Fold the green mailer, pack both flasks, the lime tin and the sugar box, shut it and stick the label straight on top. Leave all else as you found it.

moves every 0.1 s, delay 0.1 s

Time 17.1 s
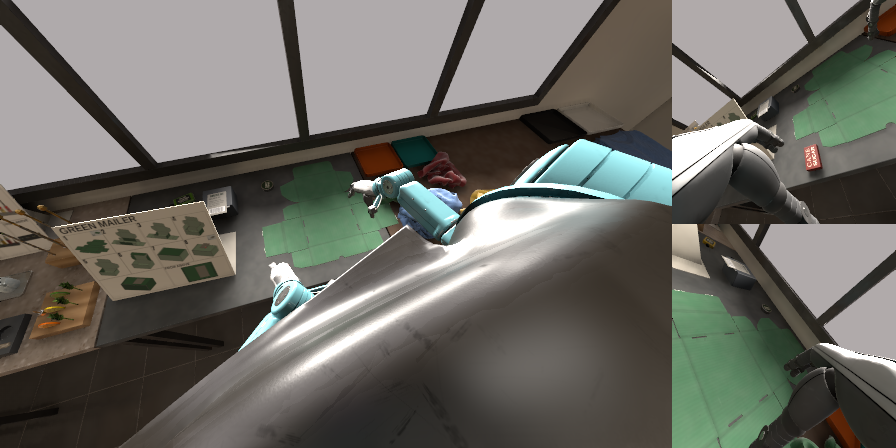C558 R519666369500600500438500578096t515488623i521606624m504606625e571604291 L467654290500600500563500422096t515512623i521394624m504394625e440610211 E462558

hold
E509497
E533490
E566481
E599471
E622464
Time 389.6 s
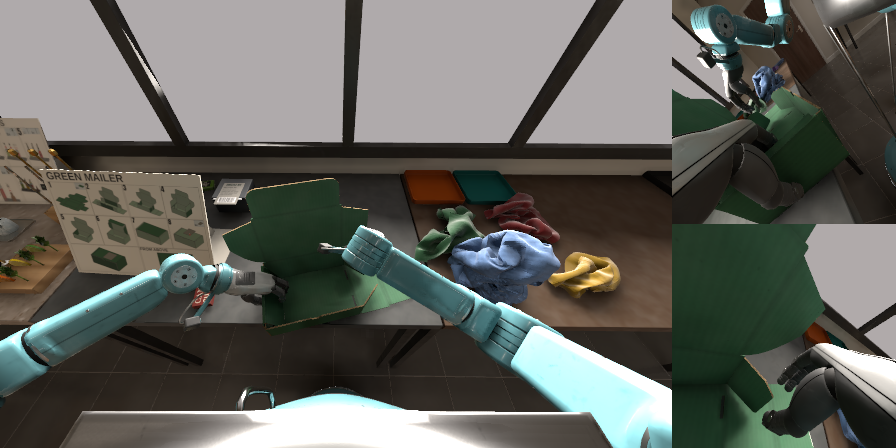C548 R518630327496600502540500592040t515519624i521574625m504574625e575602270 L456642306514599504404515474030t515476625i521431625m504432625e379585248 E500549

R508490486502486506500 L502494501498500504500m500501500
R508491485502487507500 L502494500499500504500
R508491483502488508500 L502494500499500504500
R507493477502491509500 L501493500499500504500i500501500
R507495472501494511500 L501493501499500504500
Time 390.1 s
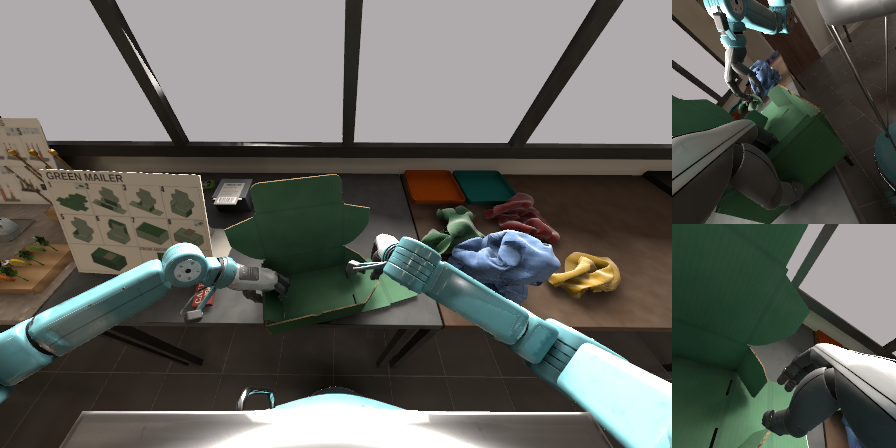C548 R522625320485599503518500598040t515519624i521574625m504574625e588601264 L456640306507600502404507474029t515475624i521431625m504431625e380585251 E500549

R508495471501495512500e533493471 L501493501499500505500t500498500
R508496473501495512500 L501494500499500504500m501501500
R505498483501497508500
L500499500500500501500
Lt499498500i500502500m500499500
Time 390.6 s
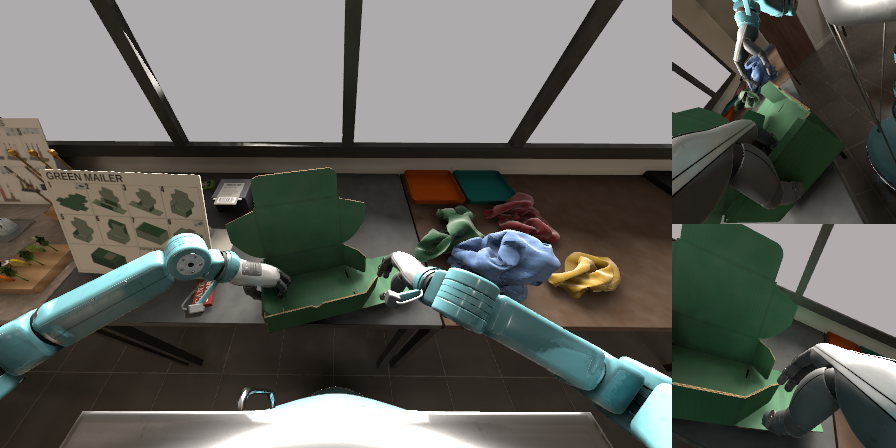C548 R524623307466594503509500600040t515519624i521574625m504574625e603597250 L456636306500600500403500474028t516475624i521431626m504432625e380584253 E500549

Li500502499m499499500
R500500500
Lt500499499
hold
hold
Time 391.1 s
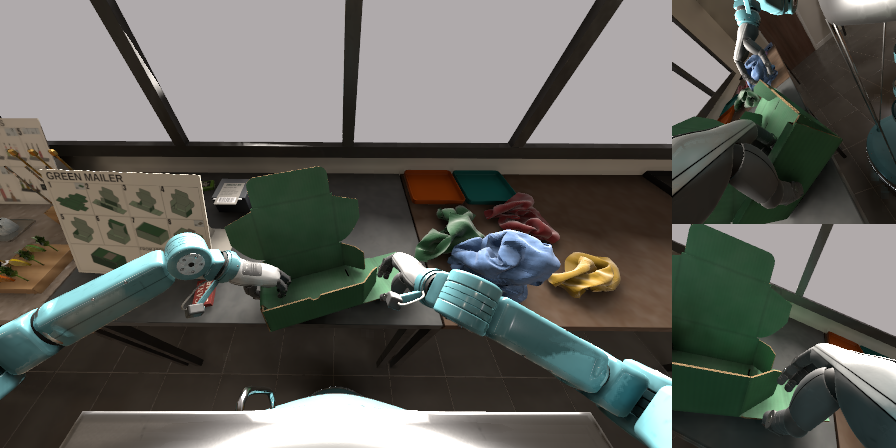C548 R524623307466594503509500600040t515519624i521574625m504574625e603597250 L456636306500600500403500474028t515475625i521432625m504431625e381584254 E500549

R507496497
R513493494
R515495492 L501501498500499500500
R512497493 L502503496499498500500i500502500
R506499495 L503506495t500498500
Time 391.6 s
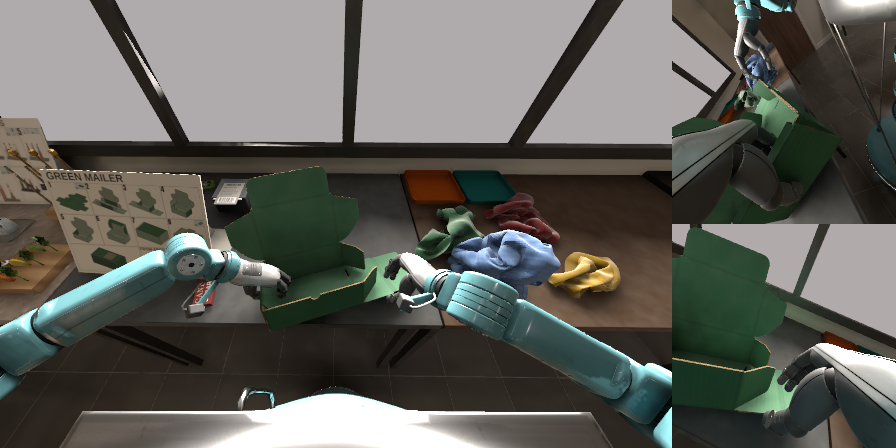C548 R529621305466594503509500600040t515519624i521574625m504574625e607594248 L456637306500600500404500473028t515475624i521432625m504431625e381584253 E500549

L503507495
R501500500 L502507495
L501507495i500501500
L501507495t500499500
L502507495
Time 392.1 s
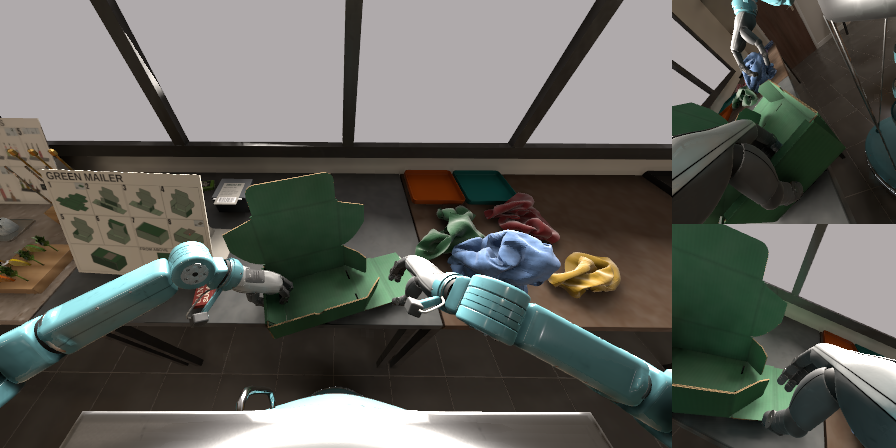C548 R530620303466594503509500600040t515519624i521574625m504574625e609593246 L457641303500600500404500472028t515474624i521432625m504431625e381586251 E500549

L501505497i500501500
hold
Lt500499500
hold
hold
R493502501500496495500 L499502500501500499500
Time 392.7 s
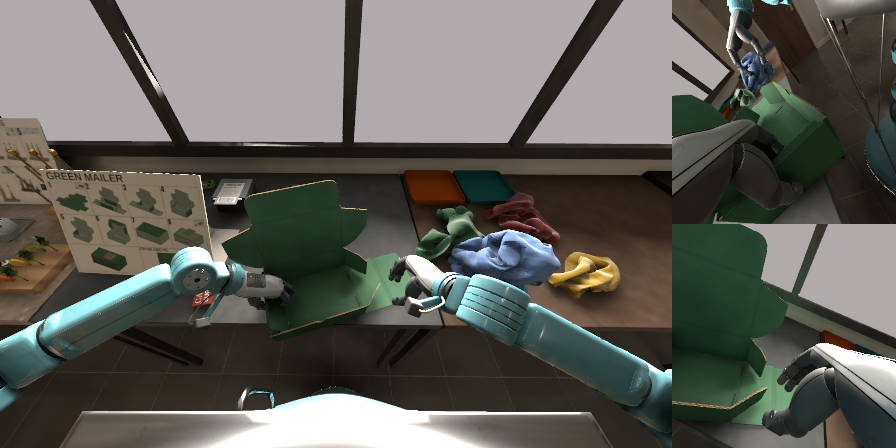C548 R530620303466594503509500600040t515519624i521574625m504574625e609593246 L458642302500600500404500472028t515475624i521432625m504431625e381586251 E500549

R486504501500493490500 L498503500501499497500t501488497i500508498m500504499
R482504502500491488500 L497504500501498497500t502476492i499516495m501508497
R482504503500491487500 L497505500501498497500t503469488i499520493m501511496
R483504503501491487500 L498505500501499497500t503476491m501507497
R484505502501491488500 L498505500501499496500t502483494m500506498
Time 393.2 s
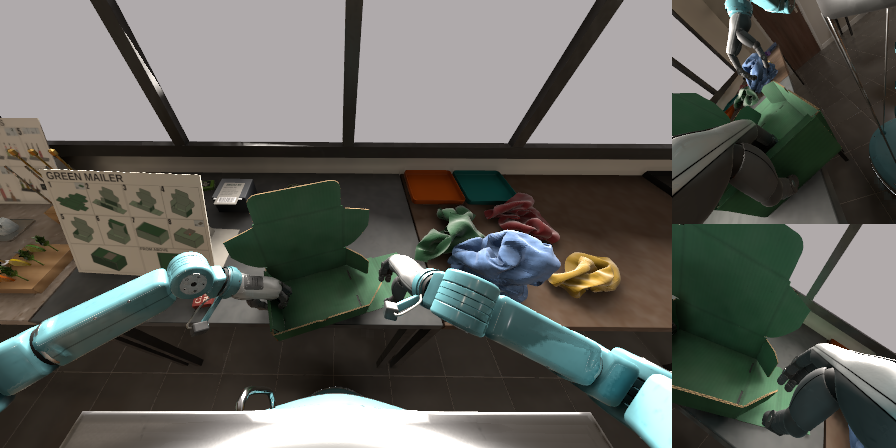C548 R525622304482598500497499600040t515519624i521574625m504574625e600597255 L457644302504600501405504470012t515464621i521438624m504437623e380586249 E500549

R484506502500491489500 L498505500501499496500t502489497i500514496m500505499
R482506501500490490500 L498506500501499497500t501494499i500509498m500503500
R479507498500489494500e484501514 L497508500501500497500t501498500i500506499m500501500
R477508495500489498500 L495509500501500497500t500501501i499503499m500499501
R480512495500491500500 L494510499501500497500t500503501i499501500m500498501
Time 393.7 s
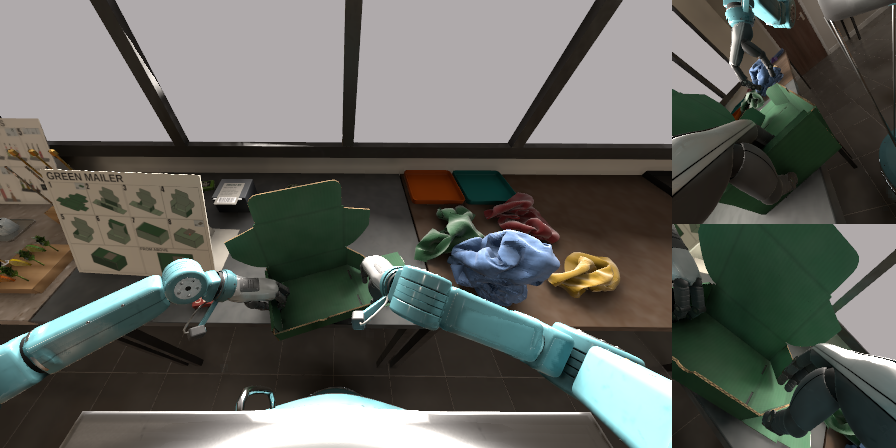C548 R516626304500600500479500598040t515519624i521574625m504574625e589600264 L457644302511599504406512469008t516462622i522439624m505438623e379585246 E500549

R485515496500494500500 L495507498501500497500t500504501i499500500
R492511497500497500500 Lt500505501i500499500m500498500
L499502499t500504501i500499500m500498501
Lt500501501i500501500m500500501
Li500501500
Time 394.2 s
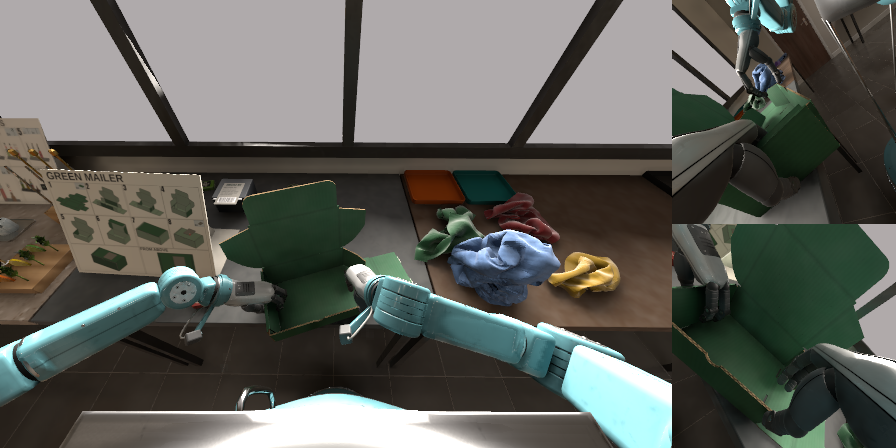C548 R509631302501600500470500595040t515519624i521574625m504574625e586601264 L455647302515599505406516469018t515469624i521437625m505435625e378585244 E500549

hold
R500500502
R499501503 Lt500501500
R499501505
R499500505t500501500 Li501500500
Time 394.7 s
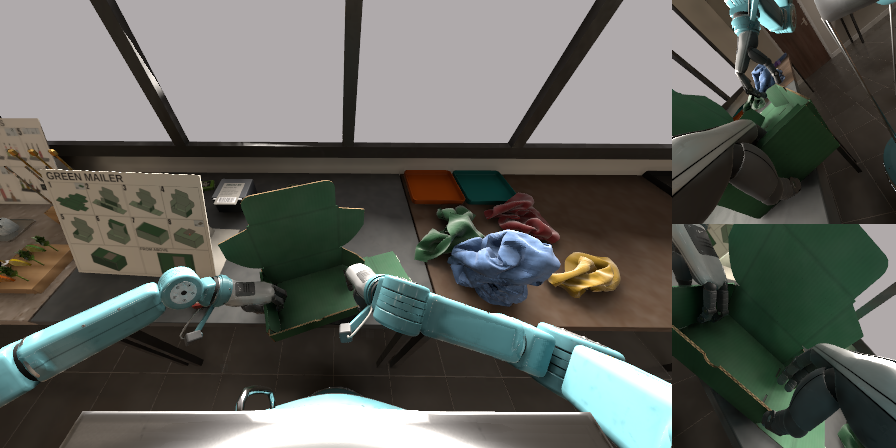C548 R509631303500600500470500595040t515519624i521574625m504574625e586601264 L455647302515599505406515469018t515470624i521437625m505436625e378585244 E500549

R499500505 Lm500499500
R498500505
hold
R499500501 Li499501500
Rt500502500
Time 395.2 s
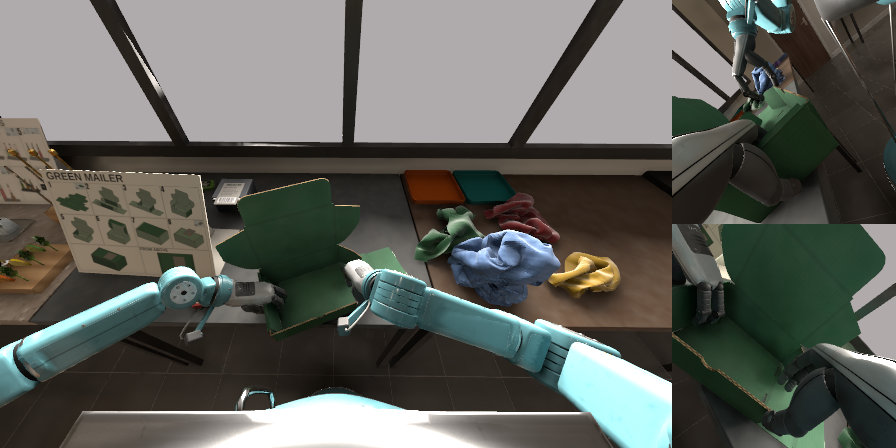C548 R508631305500600500470500595040t515519624i521574625m504574625e585601265 L455647302515599505406515469020t515470624i522436625m504435625e378585244 E500549

hold
R500501500500499500500t500501500i500499500m500498500
R500504495500498500500i500496500m500495500
R500508489500497500500
R501511488502496501500i500496500m500495500
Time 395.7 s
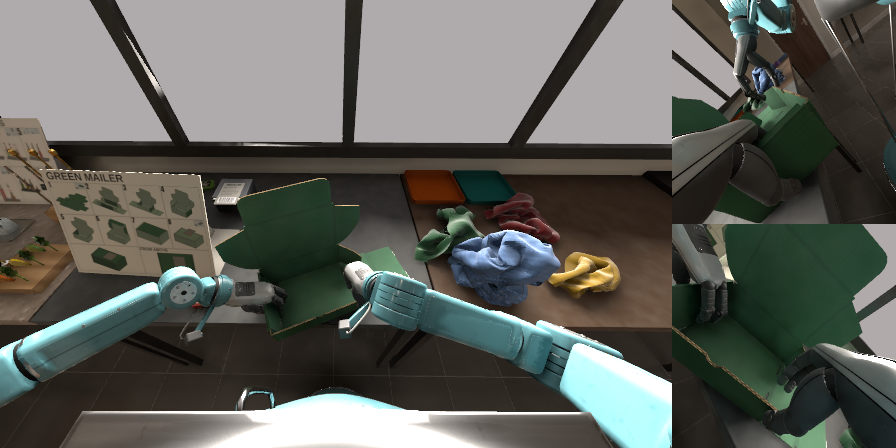C548 R508633303500600500467500594036t515520624i521571625m504570625e586601264 L455647302515599505406516469020t515470624i521436625m504435625e378585244 E500549

R502512491504496502500i500496500m500495500
R502509495504497501500i500496500m500495500
Rt500499500i500496500m500495500
R500501500i500496500m500495500
Ri500496500m500495500
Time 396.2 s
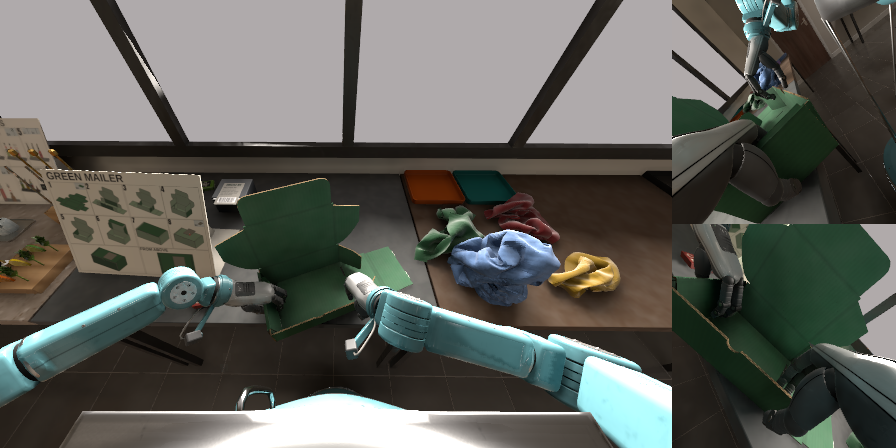C548 R509636301499600505463495593030t515519624i521565625m504563625e590602260 L455647302515599505406516469020t515471624i521436625m504435625e378585244 E500549

Ri500496500m500495500
Ri500496500m500495500
Ri501496500m500495500
Ri501496500m500495500
R500502500i500496500m500494500
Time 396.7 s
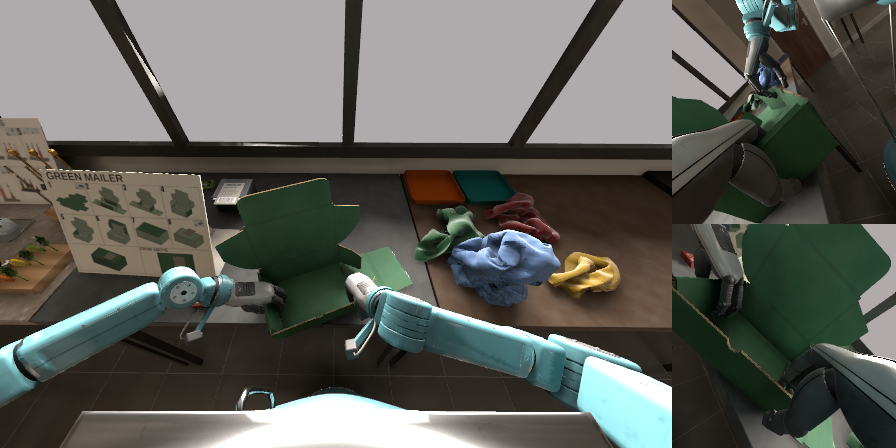C548 R509636301499600505463495593024t515519624i521560625m504556626e590602260 L455647302515599505406516469020t515471624i521436625m504435625e378585244 E500549

R499503501498500500500i500496500m500495500
R499503503495500499500i500495500m500499499
R498502505493500497500i500495500
R498501506492500497500i500495500m500502500e492496515
R498500505493500497500t501508499i500498499m500498500
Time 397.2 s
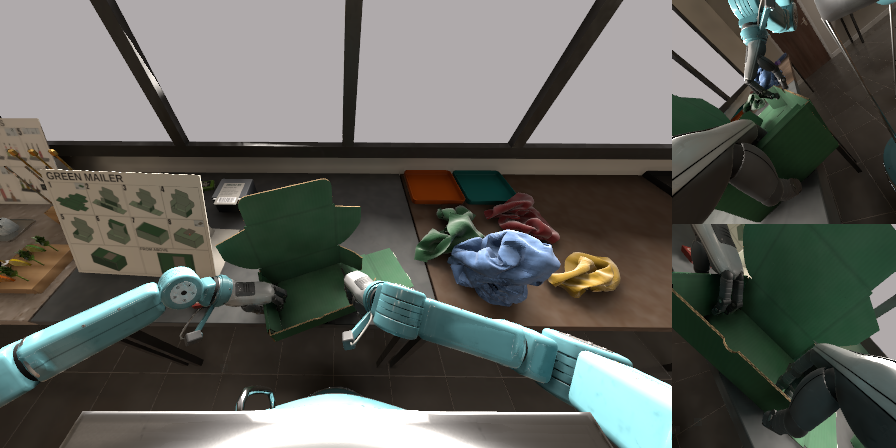C548 R508637302502600496463505593019t515519624i521553626m504553625e587601264 L455647302515599505406515469020t515471624i521436625m504435625e378585244 E500549

Rt500505500i500499500m500499500
Rt500508500i500499500m500497500
R500500500t500507500
Rt500507500
Rt500507500i500499500
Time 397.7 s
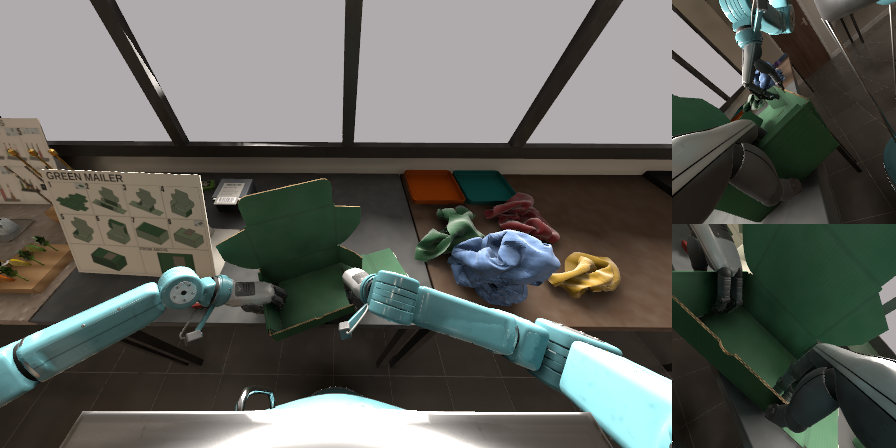C548 R508637303504600492463509593008t515528624i521551625m504550625e586601266 L455647302515599505406515470020t515471624i521436625m504435625e378585244 E500549

Rt500504499i500498499m500499499
Rt501512497i499492497m501496498
Rt502520493i498487494m501493497
Rt503523491i498485493m501492496
hold
